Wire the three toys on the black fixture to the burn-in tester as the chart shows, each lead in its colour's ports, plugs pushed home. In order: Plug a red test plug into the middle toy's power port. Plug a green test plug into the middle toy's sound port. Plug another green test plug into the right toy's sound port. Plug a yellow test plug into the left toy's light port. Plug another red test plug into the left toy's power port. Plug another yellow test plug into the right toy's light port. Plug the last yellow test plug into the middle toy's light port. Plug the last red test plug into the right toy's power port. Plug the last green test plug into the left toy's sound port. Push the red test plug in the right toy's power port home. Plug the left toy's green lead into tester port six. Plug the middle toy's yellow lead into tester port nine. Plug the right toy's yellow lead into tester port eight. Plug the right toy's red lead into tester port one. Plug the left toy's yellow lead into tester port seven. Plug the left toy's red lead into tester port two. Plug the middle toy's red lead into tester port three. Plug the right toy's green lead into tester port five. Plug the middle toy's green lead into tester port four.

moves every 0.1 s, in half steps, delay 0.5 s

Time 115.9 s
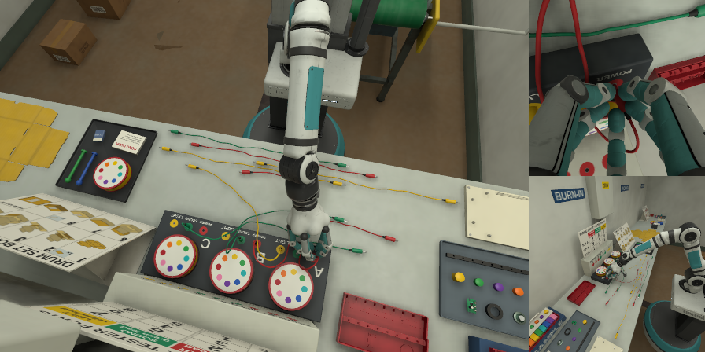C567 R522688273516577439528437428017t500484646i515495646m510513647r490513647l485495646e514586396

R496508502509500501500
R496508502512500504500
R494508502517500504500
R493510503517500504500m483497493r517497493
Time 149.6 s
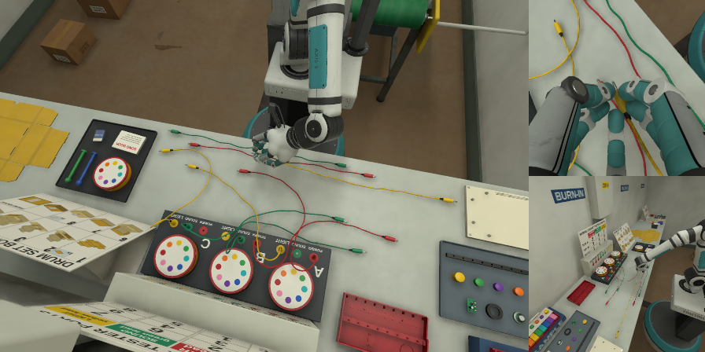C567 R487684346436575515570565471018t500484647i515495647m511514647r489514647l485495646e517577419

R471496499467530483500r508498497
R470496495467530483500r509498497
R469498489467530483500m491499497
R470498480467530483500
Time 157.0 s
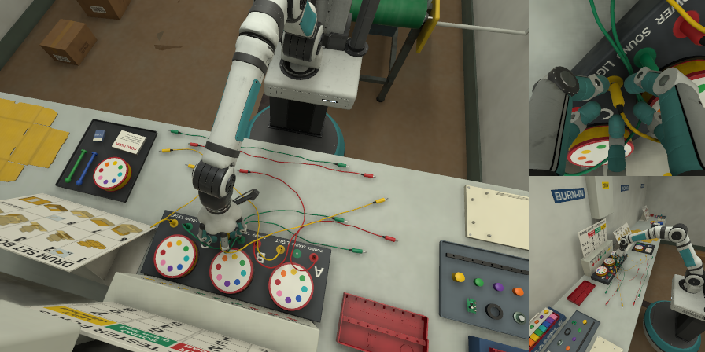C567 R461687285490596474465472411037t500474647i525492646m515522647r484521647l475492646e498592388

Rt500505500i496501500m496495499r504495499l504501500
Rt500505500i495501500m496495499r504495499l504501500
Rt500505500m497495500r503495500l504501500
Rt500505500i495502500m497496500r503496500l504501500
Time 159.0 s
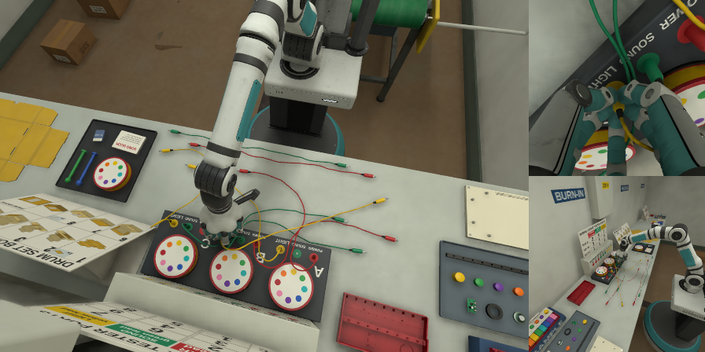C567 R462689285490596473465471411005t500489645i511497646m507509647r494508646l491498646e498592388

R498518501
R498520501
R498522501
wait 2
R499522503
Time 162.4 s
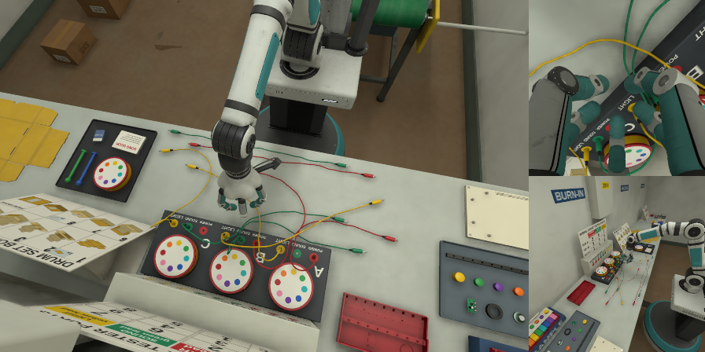C567 R478677305497598480451481415036t500474647i525492646m515521647r485522646l475492647e506582406

R586498521514530475500
R587500518513530473500
R586502519513530473500
R584504520513530473500
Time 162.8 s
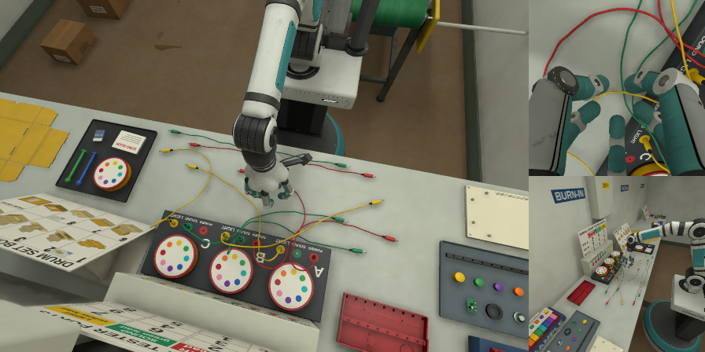C567 R498674311511599489431499428036t500474647i525492646m515521647r485522646l475492647e510580409

R583508523514530475500
R583510523514530475500
R579512520513532473500
R578514518513532473500
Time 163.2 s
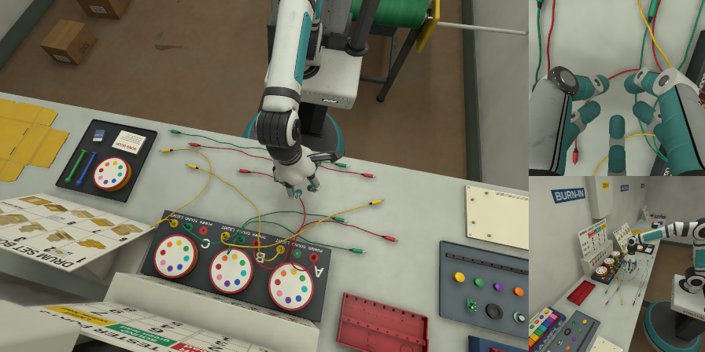C567 R515672316524597493419516443036t500474647i525492646m515521647r485522646l475492647e513579413

R578518518513532473500
R579522520513532473500
R576530521513532473500
R568540518514530475500
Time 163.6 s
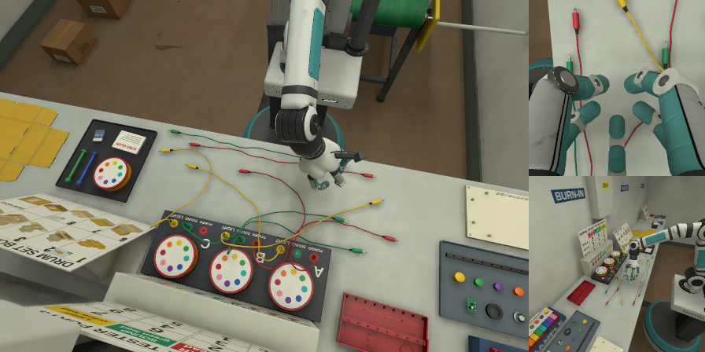C567 R537673322542591495413539468036t500474647i525492646m515521647r485522646l475492647e515578417

R546552514511526478500
R525560509508520484500
R508554503504514490500
R499542498501508493500
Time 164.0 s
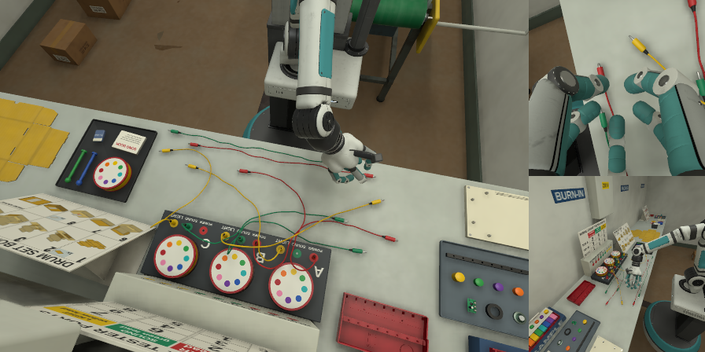C567 R556676326557581491418557494036t500474647i525492646m515521647r485521646l475492647e517577420

R497524497
hold
hold
hold
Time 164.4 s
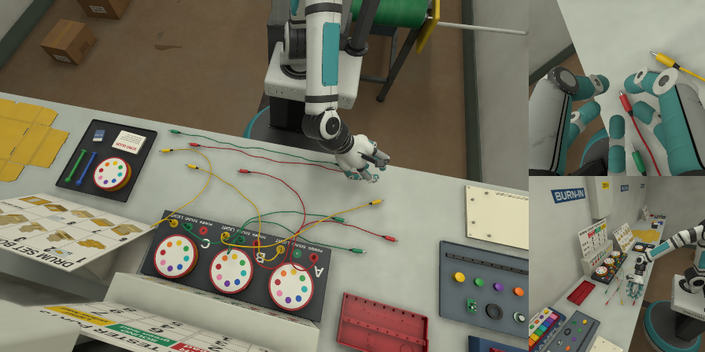C567 R567684330566573486428568513036t500474647i525492646m515521647r485521646l475492647e518578417

hold
R500514506
R505526513
R505534513500502500500
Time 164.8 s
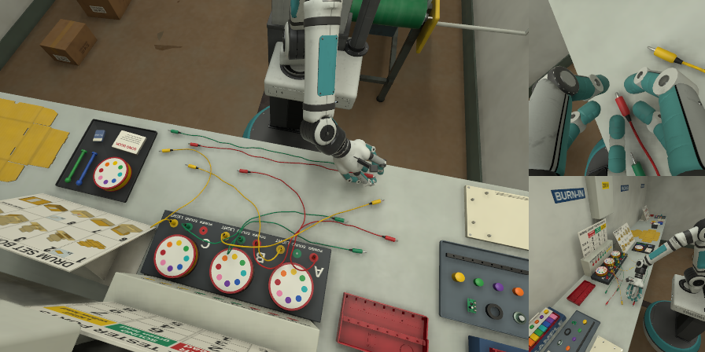C567 R568691330569571484432571518036t500474647i525492646m515521647r485521646l475492647e518579414

R503534507
R500528504500500500500
R497520499
R497512497
hold
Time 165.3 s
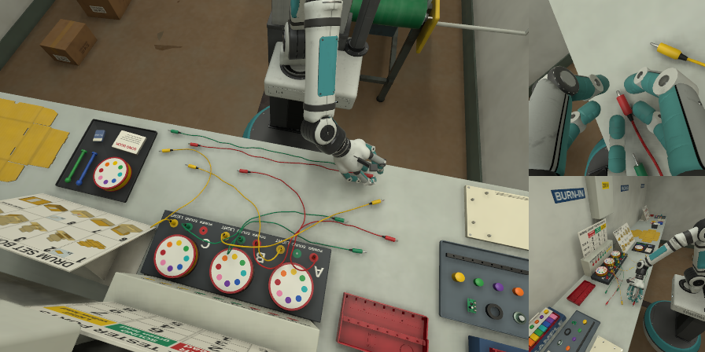C567 R569692331569571484432571518036t500474647i525492646m515521647r485521646l475492647e518579413

R497506497m501502501
Rr500502501
Rt500502500i499501500m500501501r501501501l501501500
R498508496t500505500i495502500m497498501r503498501l505502500
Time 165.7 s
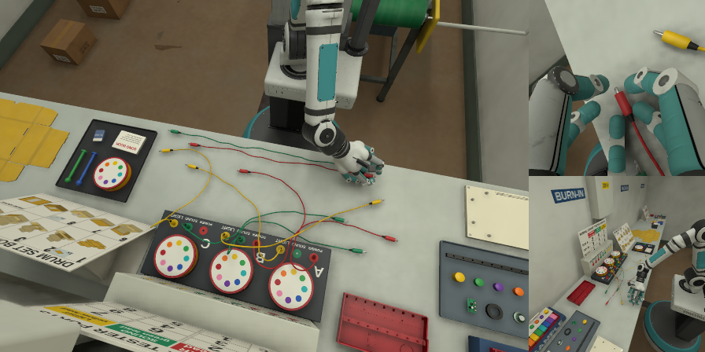C567 R570698333569571483432571518035t500474647i525492646m515520646r485521646l475492647e518580410

R498510496t500505500i492503500r505496501
R498510496t500505500i495501500m497498501r503498501l505502500
R497510497t500505500i495502500m497498501r503498501l505502500
Rt500505500i496501500m497499501r503499501l505502500
R499506498t500503499i495502498m497499499r504498499l504501498
R499496498t500506497i490503495m493494496r508494496l509503495
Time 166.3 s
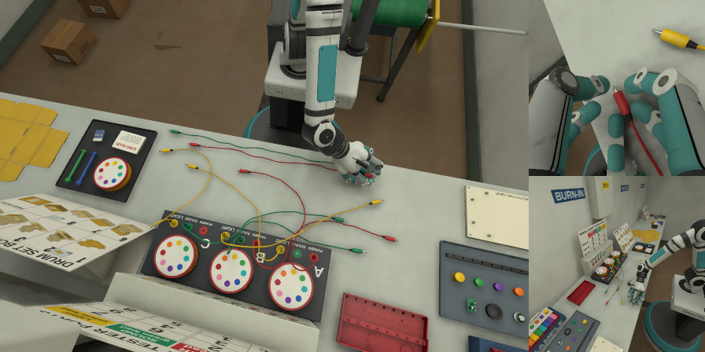C567 R570699333568571483431571518030t500476647i524492647m514517646r486518646l476492647e518580410

R499486498t500501500i499500500m498501500r503501500l501500500
R498474496m497502501r503502501
R497468497m497503501r503503501
R497476497m496502500r504502500
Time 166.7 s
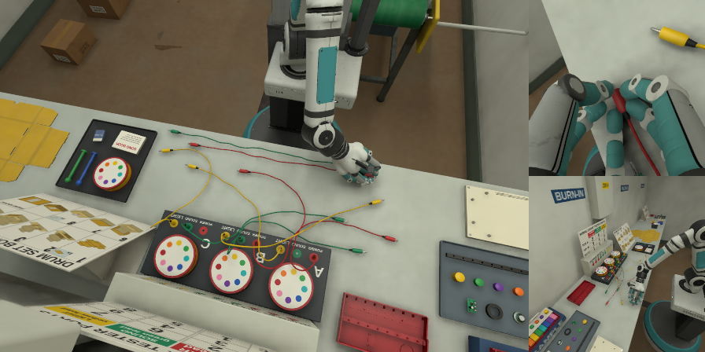C567 R569700333568571483431571518019t500482647i517494647m512512646r488512646l482495647e518580409

R497488497r504501499
R497498497i501500500m495501499
Rr505500498
Rm494500498
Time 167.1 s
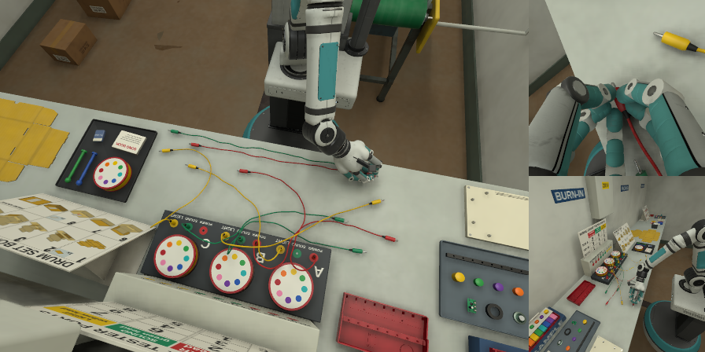C567 R570696333569571483431571518017t500485646i513495646m512512647r488512647l486495646e518579412

Rm494499498
Rr506499497
Rm494499497
R497502499m494498497r507498497
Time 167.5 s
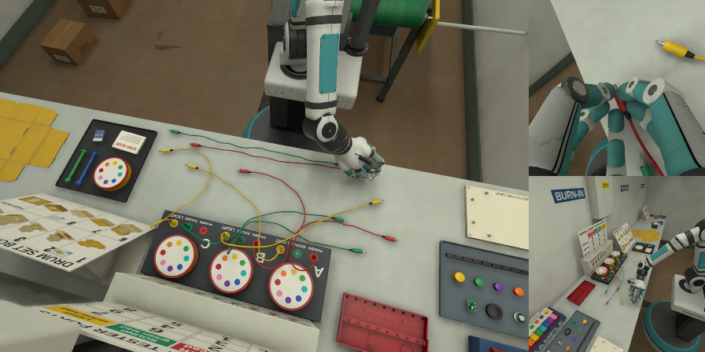C567 R570693333569571483431571518019t500484647i515495646m512514648r488514648l485495646e518578415

Rm493498497
hold
R497504499r508498498
hold
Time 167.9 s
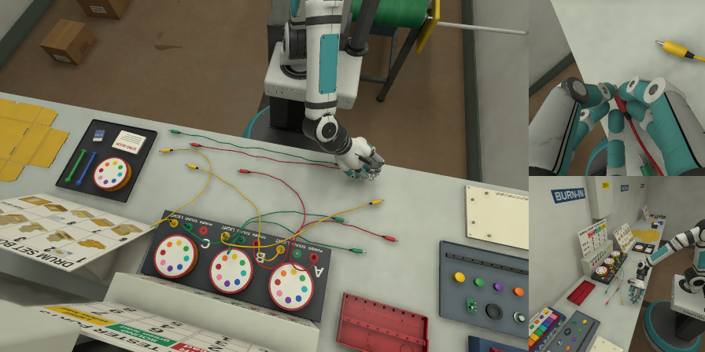C567 R570692333569571483432571518019t500484647i515495646m511515648r488515648l485495646e518578415

Rm492498497
Rr508498497
R497498497m491497497r509498497
R495476498498494505500
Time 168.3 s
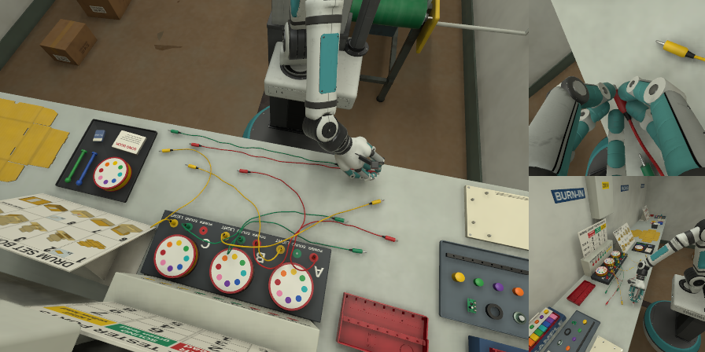C567 R570692333569571483432571518019t500484647i515495646m511514647r489514647l485495646e518578415

R488454498493488514500r509497496
R462446496490482523500
R432450493488478529500r510497496
R411466489487476531500m490498496
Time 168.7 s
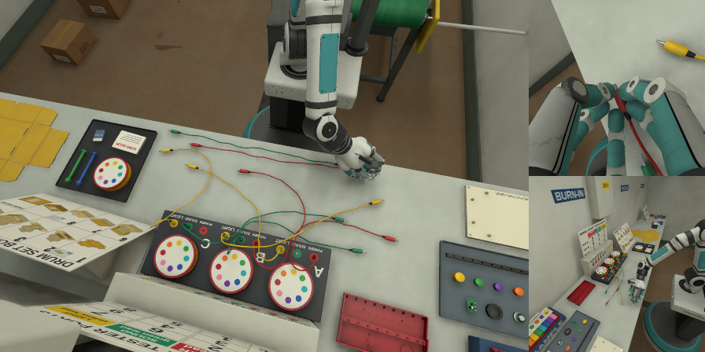C567 R570692333569571483432571518018t500484647i515495646m511514647r489514647l485495646e518578415

R402482488488474533500
R398490488488474533500
R397494490488476533500r510498496
R395496491487476531500m489498496
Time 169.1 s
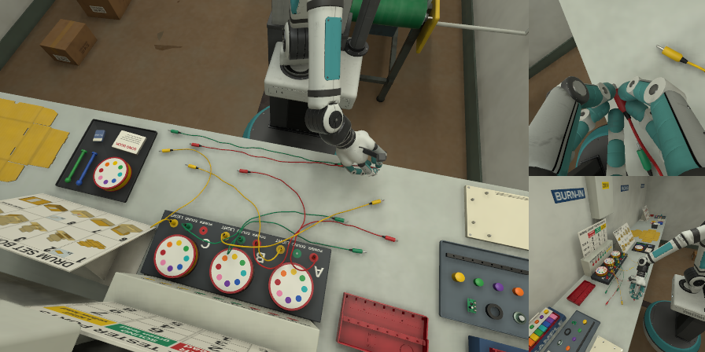C567 R568685333564575484426566511017t500484647i515495646m511513647r489513647l485495646e518577423

R396498488487476531500r511498496
R395498486488476533500
R394500485488476533500r511499496
R396502482487476531500m488498496
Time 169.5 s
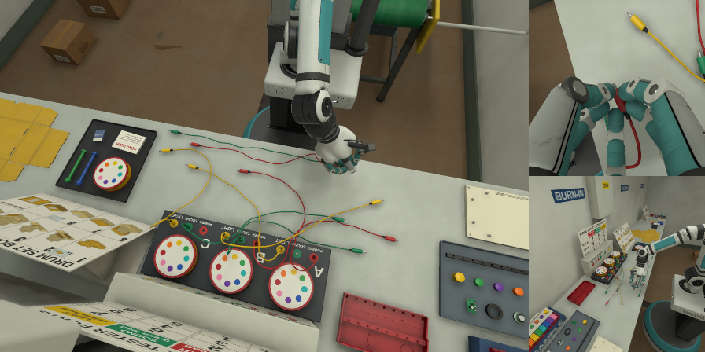C567 R546678331546588486411544487017t500484647i515495646m511513647r489513647l485495646e517576428

R396504482487476531500
R397504481488476533500r512499496
R398504477488476533500
R399504470487476531500
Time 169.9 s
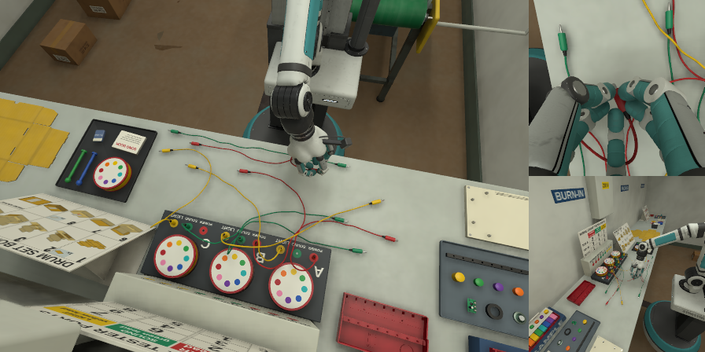C567 R523676329527595483408521467017t500484647i515495646m511513647r489513647l485495646e516576430

R399506463487476531500m487498495
R398508457487476531500
R401508452489478531500r513499495
R404508444489478531500m487499495
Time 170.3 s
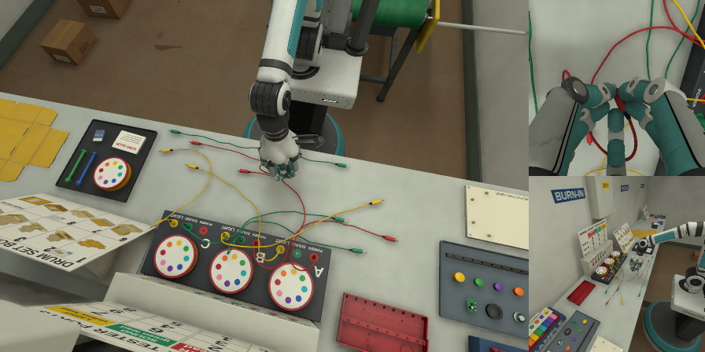C567 R501676325509597476414495450017t500484647i515495646m511513647r489513647l485495646e515576429

R407510436486478529500
R411514435486478529500
R416518437488478529500
R432526444489480526500m486499494r514499495
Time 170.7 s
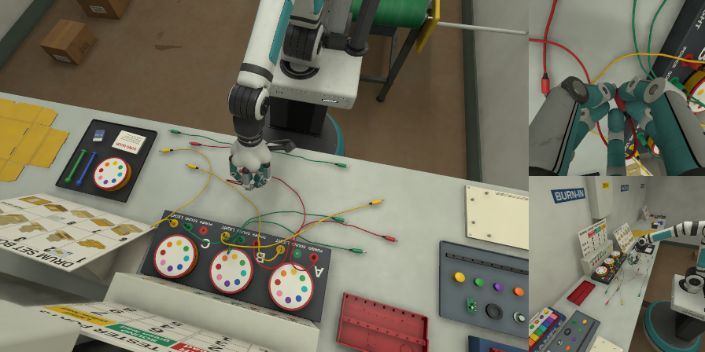C567 R479676318492594466428471437017t500484647i515495646m511513647r489513647l485495646e512577424

R448534452491484521500
R466536464494490513500
R479534476497496508500m486498495
R488522487
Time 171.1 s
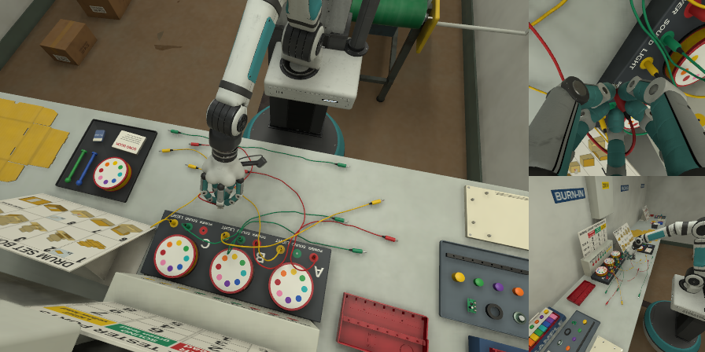C567 R461676306480588456445453431017t500484647i515495646m511513647r489513647l485495646e506579414

hold
Rm485498494r514499495
hold
Rr515499495
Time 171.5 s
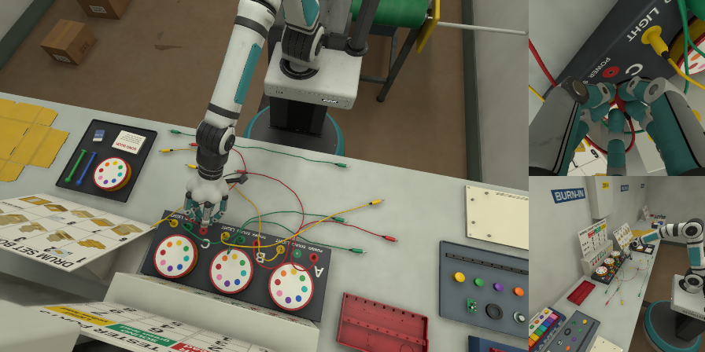C567 R448682294472580447464440429017t500484647i515495646m510513646r490513647l485495646e501583405

hold
R491508499m485498494
R489514500499500503500m484498494
R487516501497500503500
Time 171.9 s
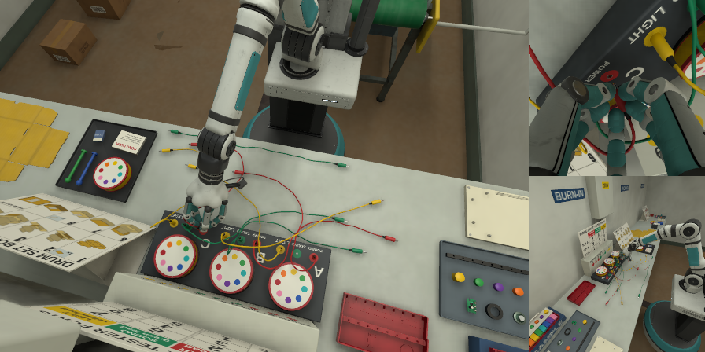C567 R447684292471579446465438429017t500484647i515495646m511513647r490513647l485495646e500584403

R489514500
R489512500m484497494
R489510500r516498494
R492510501
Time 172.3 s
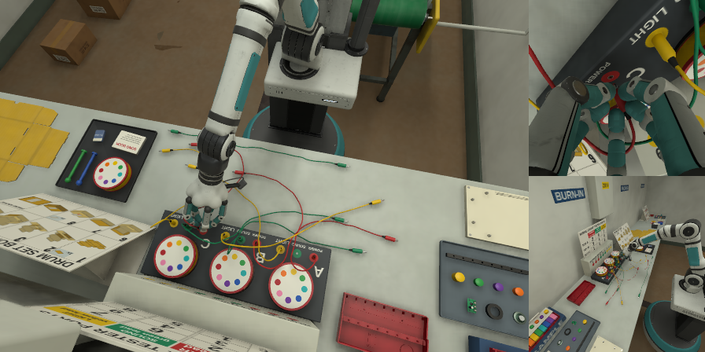C567 R447684292471579446465439429017t500484647i515495646m510513647r490513647l485495646e500584402

R492510501
R492510501
hold
Rm483496493r516497493
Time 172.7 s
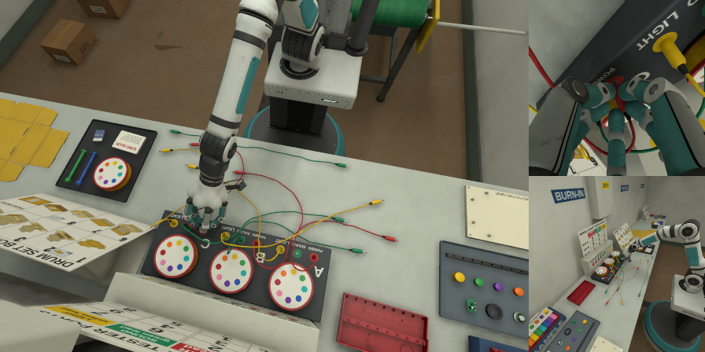C567 R446687292469577445467437430017t500484647i515495646m510514647r490514647l485495646e499585401

hold
hold
R492504501m483495492r517497493
R492498501
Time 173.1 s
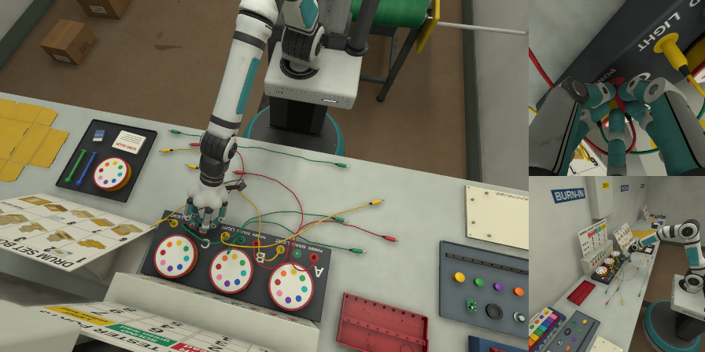C567 R446687292469577444467436430018t500484647i515495646m510514647r490514647l485495646e499585401

R491492499
R493488499m483495492r517496493
hold
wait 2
R494504500r517496492
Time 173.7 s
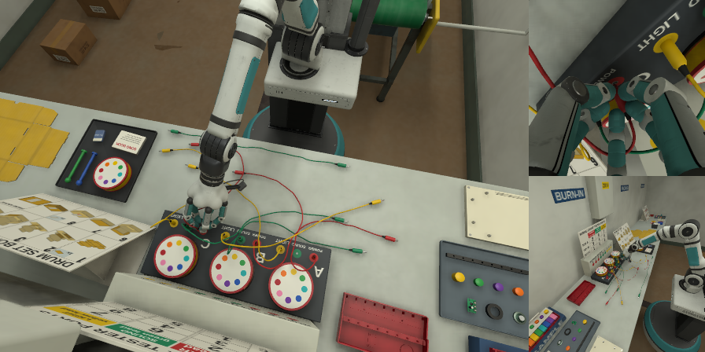C567 R446687292469577445467437430018t500484647i515495646m510514647r490514647l485495646e499585401

R496506500
R496508500
R494512500m482495491r518497492
R492512501
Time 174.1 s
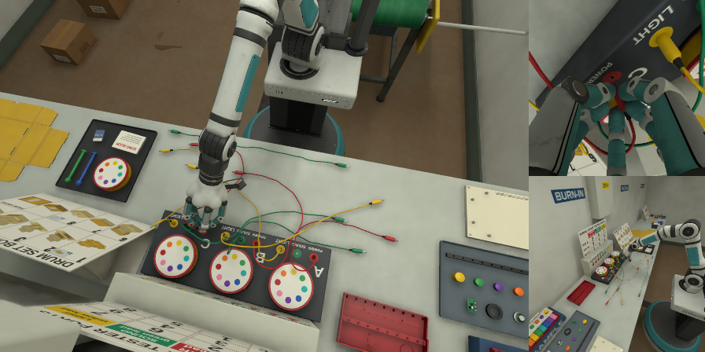C567 R446685292469577445466437430017t500484647i515495646m510514647r490513647l485495646e499584402

R492512501
R492510501
R492508501
R492508501
Rm481495491
